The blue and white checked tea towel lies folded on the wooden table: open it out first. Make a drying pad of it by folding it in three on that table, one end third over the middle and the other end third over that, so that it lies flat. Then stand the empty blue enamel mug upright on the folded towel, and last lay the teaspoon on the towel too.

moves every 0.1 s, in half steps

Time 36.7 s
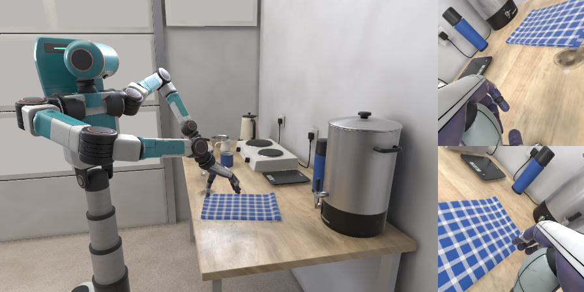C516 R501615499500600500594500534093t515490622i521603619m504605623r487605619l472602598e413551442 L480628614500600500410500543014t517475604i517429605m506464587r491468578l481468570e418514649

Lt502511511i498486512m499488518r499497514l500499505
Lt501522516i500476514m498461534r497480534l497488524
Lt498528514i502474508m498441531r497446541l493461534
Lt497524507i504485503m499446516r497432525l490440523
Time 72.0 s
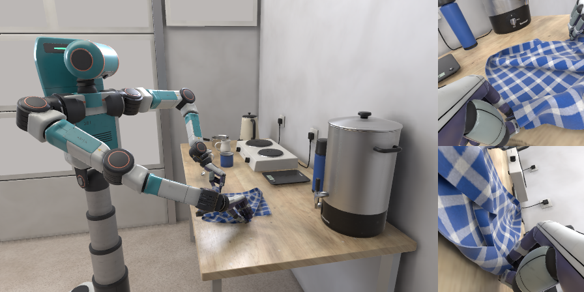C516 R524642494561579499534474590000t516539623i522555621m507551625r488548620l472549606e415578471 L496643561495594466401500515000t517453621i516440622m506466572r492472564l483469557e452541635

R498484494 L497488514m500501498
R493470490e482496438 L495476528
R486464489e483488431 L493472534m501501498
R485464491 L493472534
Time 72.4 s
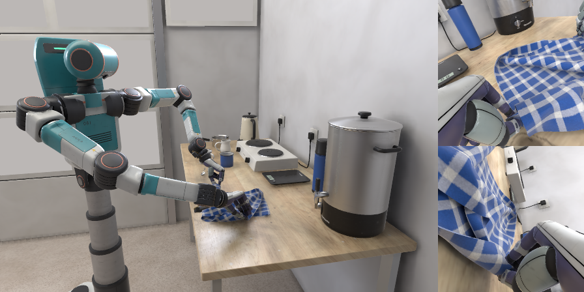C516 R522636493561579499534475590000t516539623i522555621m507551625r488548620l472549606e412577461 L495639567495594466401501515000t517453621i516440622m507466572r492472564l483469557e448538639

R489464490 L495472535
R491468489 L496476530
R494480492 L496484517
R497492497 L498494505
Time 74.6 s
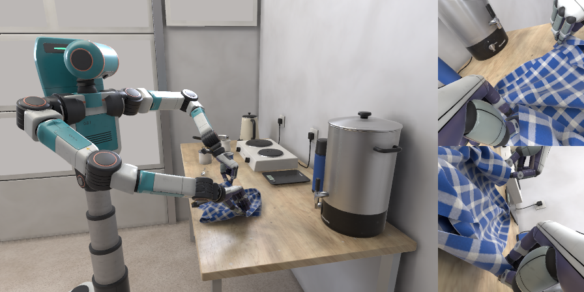C516 R521631491561579499534474590000t516539623i522555621m507551625r488548620l472549606e410574452 L511628545494599487409500542000t517453621i516440622m507466572r492472564l483469557e457543631

R500500500 L547508417514520492500e558534429
L546512419513518490500e553532427
R497500499 L543518423512518493500e548530425
L537520434510516493500e540522430
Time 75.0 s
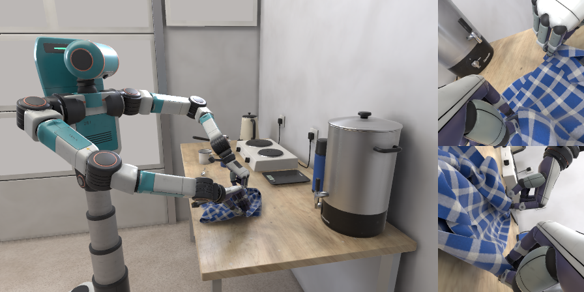C516 R520631491561579499534474590000t516539623i522555621m507551625r488548620l472549606e410574452 L521631528498600497416500555000t517453621i516440622m507466572r492472564l483469557e470550615

L526522449508512494500e526522445
L515526469e515520463
R499498503 L506530484501502497500
L503530492
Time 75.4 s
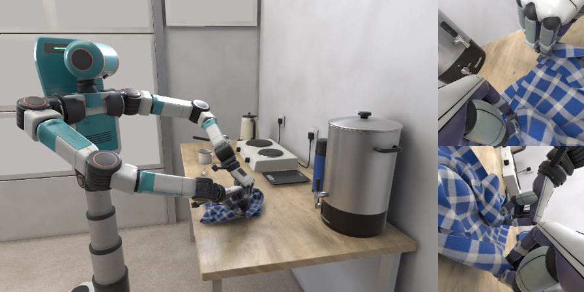C516 R520631491561579499534474590000t516539623i522555621m507551625r488548620l472549606e410574452 L524638522500600501419500558000t517453621i516440622m507466572r492472564l483469557e474554605

L500530496
L499530498
L499530498
L500520500
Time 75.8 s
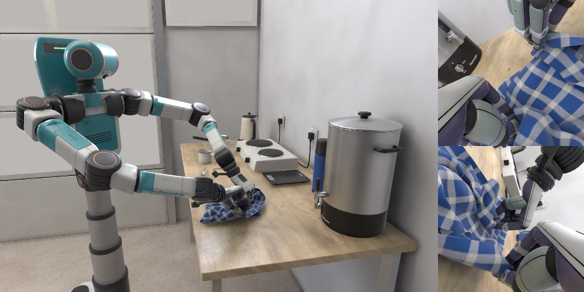C516 R520631491561579499534474590000t516539623i522555621m507551625r488548620l472549606e410573452 L525643522501600500419501558000t517453621i516440622m507466572r492472564l483469557e474557603

hold
hold
hold
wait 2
R500494496t504534481i498483493m498487493
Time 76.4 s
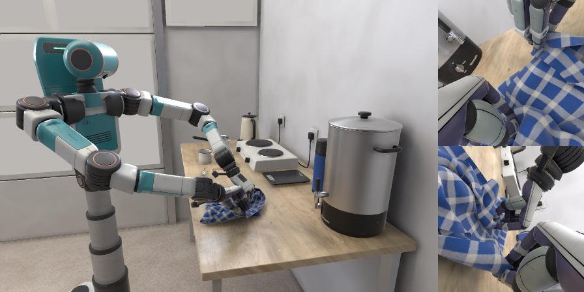C516 R520631491561579499534474590000t516539623i522555621m507551625r488548620l472549606e410574452 L525643522501600500419501558000t517453621i516440622m507466572r492472564l483469557e474557603

R499488492t502527486i498487495m498489494
R498486490t501522490i499490496m497490495
R500486491t501519492i500491497m498491496
R500490496t501515494i500492497m501493497
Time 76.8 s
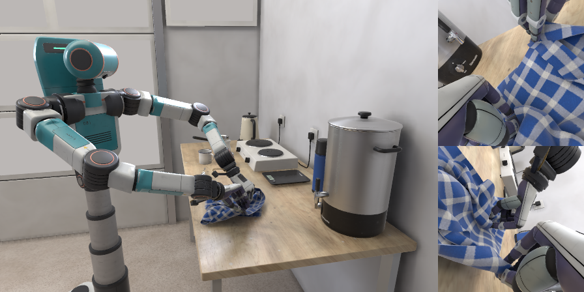C516 R520627489561579499534474590000t516540623i521557622m504550624r488548620l472549606e409572450 L525643522501600500419501558000t517453621i516440622m507466572r492472564l483469557e474557603

Rt500513495i500492498m501494498
Rt500512496i500493498m500495498
Rt499511496
Rt499510496i499494498
R502500499
hold
Rt499510497m501496498
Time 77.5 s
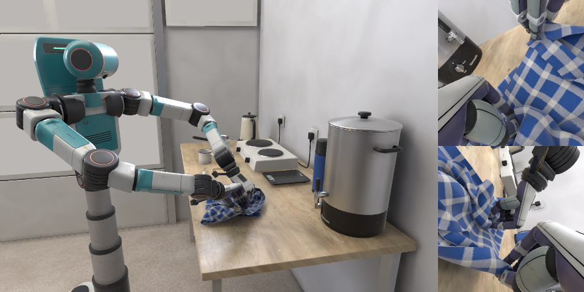C516 R520627489561579499534474590000t516539623i521557622m503550624r488548620l472549606e409572449 L525643522501600500419501558000t517453621i516440622m507466572r492472564l483469557e474557603

Rt499509497i500495499
R501498497
R499492494
R499486492
R498486490
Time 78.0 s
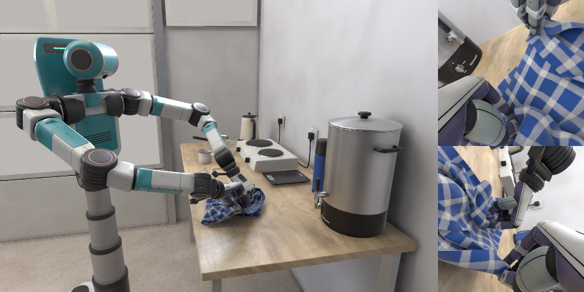C516 R519625488561579500534474590000t516539623i521557622m504550624r488548620l472549606e409571448 L525643522501600500419501558000t517453621i516440622m507466572r492472564l483469557e474557603

R499488492
Rt499509497
hold
hold
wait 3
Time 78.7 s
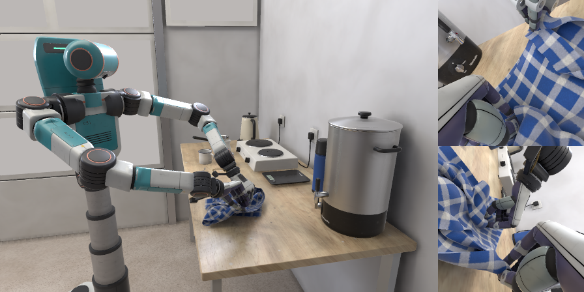C516 R519624487561579499534474590000t516539623i521557622m504550624r488548620l472549606e409570447 L525643522501600500419501558000t517453621i516440622m507466572r492472564l483469557e474557603

R499492494
R499484487
R498482486
R499484487
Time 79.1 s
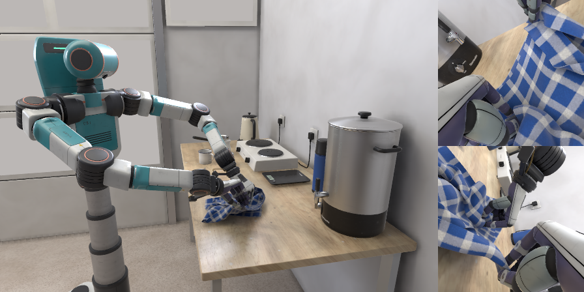C516 R519622485561579499534474590000t517539623i521557622m504550624r488548620l472549606e408568445 L525643521501600500419501558000t517453621i516440622m507466572r492472564l483469557e474557603

R500488491
hold
hold
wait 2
R499492494e499490492
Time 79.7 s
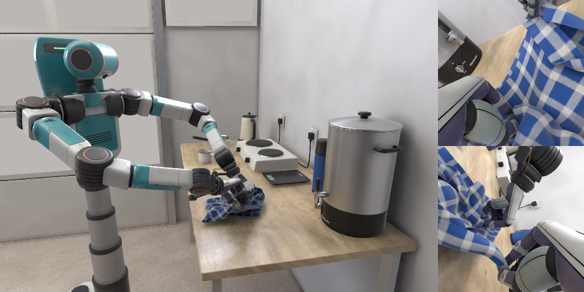C516 R519621485561579500534474590000t517539623i521557622m504549624r488548620l472549606e408568444 L525643521501600500419501558000t517453621i516440622m507466572r492472564l483469557e474557603

R498488490e499486487
R499486487e497488488
R499486487e497492488
R500490489e497494493
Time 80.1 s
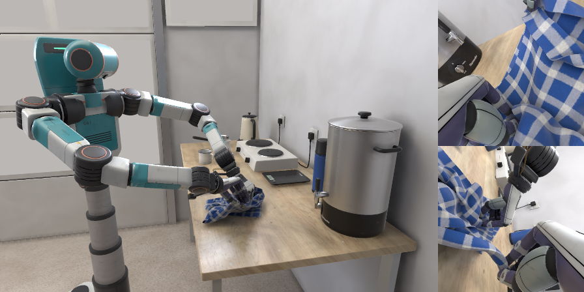C516 R518619483561579500534474590000t518539623i521557622m504549624r488548620l472549606e407566442 L525643521501600499419501558000t517453621i516440622m507466572r492472564l483469557e474558603

Re498496496
hold
hold
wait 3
R501490493
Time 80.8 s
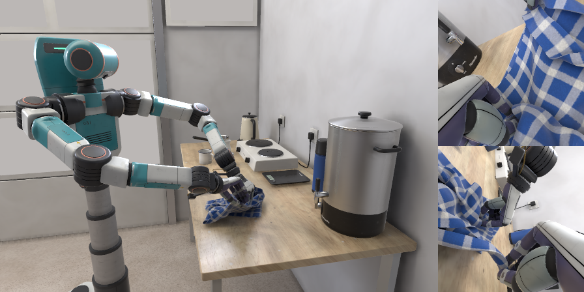C516 R518618483561579500534474590000t518539623i521557622m504549624r488548620l472549606e407565441 L525643521501600499419501558000t517453621i516440622m507466572r492472564l483469557e474558603

R500486489
R498484486
R497486488
hold
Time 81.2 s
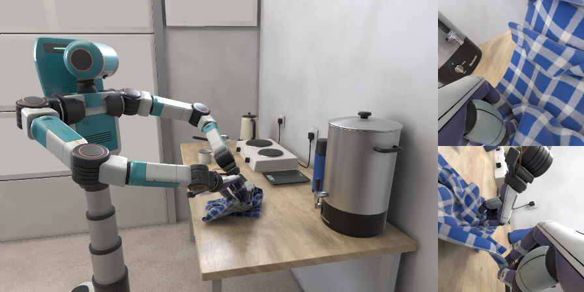C516 R518616482561579500534474590000t518540623i521557622m504549624r488548620l472549606e407564440 L525643521501600499419501558000t517453621i516440622m507466572r492472564l483469557e474558603

R501494493
hold
hold
hold
hold
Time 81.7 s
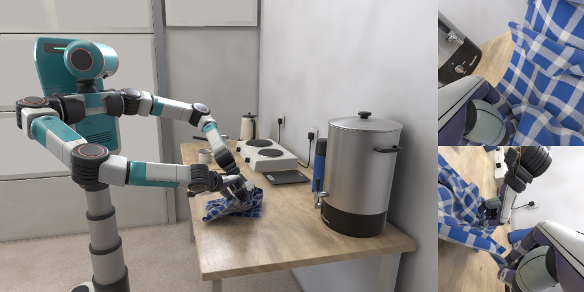C516 R518616481561579500534474591000t518540623i521557622m504549624r488548620l472549606e407564440 L525643521501600499419501558000t517453621i516440622m507466572r492472564l483469557e474558603

R503482492501504502500t498510496i500493498m501496498 L500482509
R504468489502506506500t499520490i499488496m501493496 L501454513
R503462492503506507500t502531483i499482493m501490494 L505434511
R502464495503506507500t503534480i498480492m501489494 L502430510
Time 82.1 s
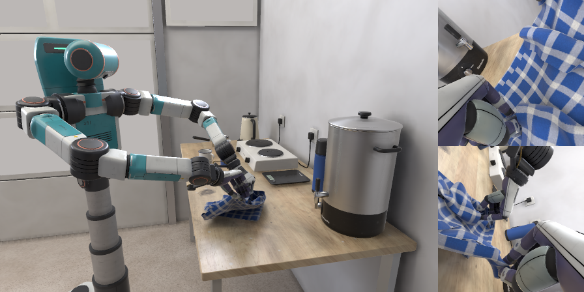C516 R519610480558582499539474589000t518542622i524556621m505549623r488548620l472549606e407559438 L525633523501600500419500558000t517453621i516440622m507466572r492472564l483469557e474554606

R503464492502506506500t502533480 L500430515
R502460490502506506500t502534479i494481491e505460491 L498428520e492462532
R499452487505508507500i494481492e503450486 L493422529498502501500
R495444485506510508500 L487418541500506500500
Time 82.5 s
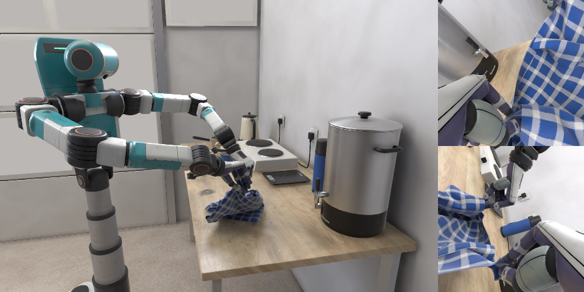C516 R519601477553585498545474585000t517544622i522556621m504547623r488548620l472549606e408550436 L524616529501600500419501559000t517453621i516440622m507466572r492472564l483469557e471546614

R492440482507510510500i496479491 L480416550500506500500
R492436477507512510500 L478416555501506502500
R492436477507512510500 L479414557501506502500
R492436477506512508500 L479414557500506500500
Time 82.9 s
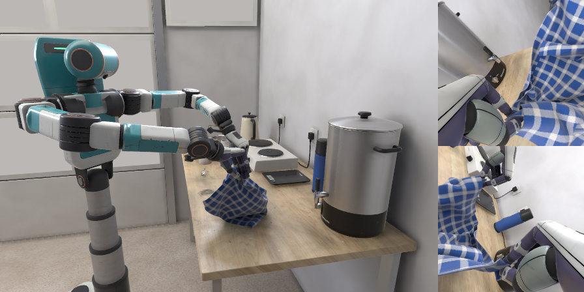C516 R517587472546589498554473580000t517544622i521556621m504547623r488548620l472549606e407539432 L520598541501600500422501563000t517453621i516440622m507466572r492472564l483469557e462539626

R490438478506512508500e491444489 L476416556500506500500
R486438478504510509500e487442490 L474420555501506502500e474486526
R480440478506510508500e481448486 L469424553501508502500e450484541
R473444479508510508500e474454481 L461428552500510500500e447486545
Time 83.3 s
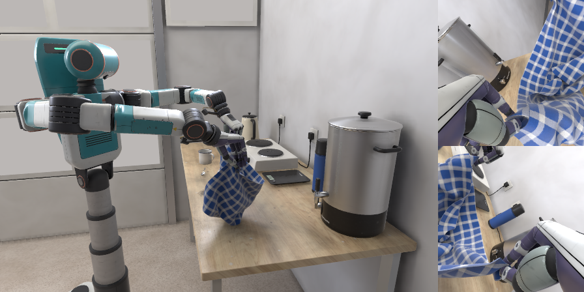C516 R514574467541591498562474574000t517544622i521556621m504547623r488548620l472549606e404527429 L513581552501600500426501567000t517453621i516440622m507466572r492472564l483469557e451535636

R469442479507508506500e472456480 L454430549500512500500e447492538
R464446478505508507500 L453434547501512502500
R464446478505508507500 L455436546501512502500
R467446479508508508500 L453436547501512502500
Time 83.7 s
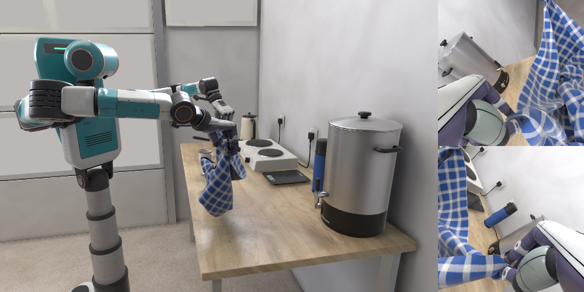C516 R506562462536593500568474569000t517544622i521556621m504547623r488548620l472549606e397517424 L503566563501600500432501573000t517453621i516440622m507466572r492472564l483469557e439533644

R467446479508508508500 L450436546501512502500
R464446478507508506500 L453434547501510502500
R464446478507508506500e464462487 L455434546500510500500
R465446480505508507500e466460491 L452436545500512500500e467512514
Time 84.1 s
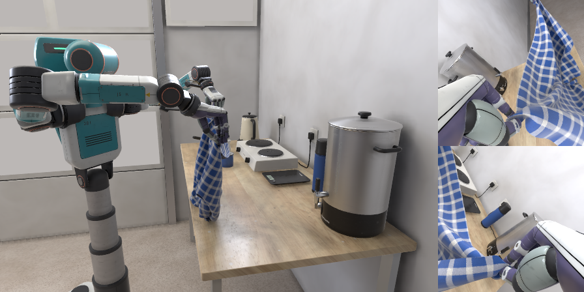C516 R499550457532595503573474563000t517544622i521556621m504547623r488548620l472549606e389510421 L492552572501600500438501579000t517453621i516440622m507466572r492472564l483469557e429534649

R461446480505508507500e463464490 L449438544501512502500e474514509
R456452480508508508500e458470488 L446442541501512502500e475510509
R448456481507508506500 L438448533501514502500e475510509
R439458481507506506500 L431454526501516502500
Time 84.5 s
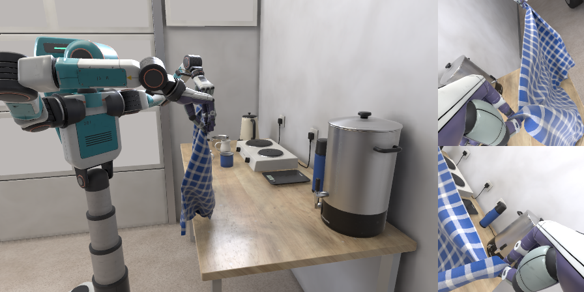C516 R488540453528596505578474557000t517544622i521556621m504547623r488548620l472549606e380502418 L479540580501600500447501585000t517453621i516440622m507466572r492472564l483469557e422537651

R433460481507506506500 L424460520501516502500
R431464482507508506500 L421464519501516502500
R428466481509508505500m501490494 L422464516501518502500
R428466481509506505500 L422464516499518503500e486514504
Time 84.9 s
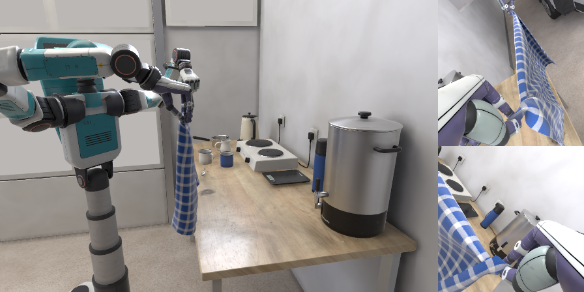C516 R473533450525596510582474551000t517544622i521556621m504547623r488548620l472549606e365499413 L462532584501600500458501591000t518453621i516439622m507466572r492472564l483469557e416539652

R428464481507506506500e432488490 L420466517501516502500e492512501
R435466480505506507500e436486493 L425468517501516502500
R458478490503504503500e461494495 L455478511
R485496496e488502498 L485492505
